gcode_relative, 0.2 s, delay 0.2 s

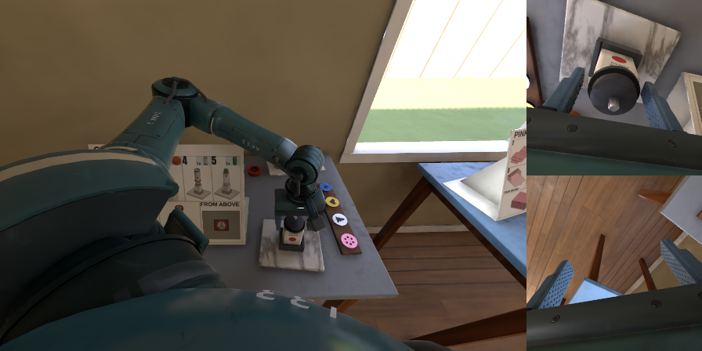R 395 -247 313, 0 0 -100, 0 100 0, 110. L 351 187 105, 0 0 -100, -68 74 -1, 72. Base. Head 43 42. Camera 91 57 537, 54 51 -67, 68 -73 0

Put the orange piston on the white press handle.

T2 G91 G1 X23.2 Y3.7 Z17.7 A2.2 B-2.1 C5.9 S64.1
